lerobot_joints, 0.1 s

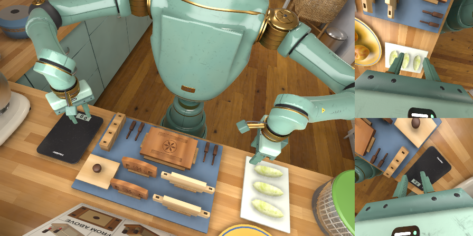R joints 83 56 -76 105 125 -118 34, 452 -290 188, 0 0 -100, 81 -59 0, 34. L joints 82 59 -74 118 129 -121 9, 401 270 198, 0 0 -100, -100 0 0, 51. Torso joints 428. Base. Camera 755 74 758, -58 -9 -81, -28 96 9
{"right_j1.pos": 82.7, "right_j2.pos": 55.8, "right_j3.pos": -76.5, "right_j4.pos": 104.8, "right_j5.pos": 125.2, "right_j6.pos": -118.0, "right_j7.pos": 33.7, "right_grip.pos": 31, "left_j1.pos": 81.8, "left_j2.pos": 59.2, "left_j3.pos": -74.3, "left_j4.pos": 117.8, "left_j5.pos": 128.8, "left_j6.pos": -121.0, "left_j7.pos": 8.9, "left_grip.pos": 46, "t1.pos": 428.2, "forward.pos": 0.0, "left.pos": 0.0, "turn_left.pos": 0.0}

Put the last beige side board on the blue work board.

{"done": true}
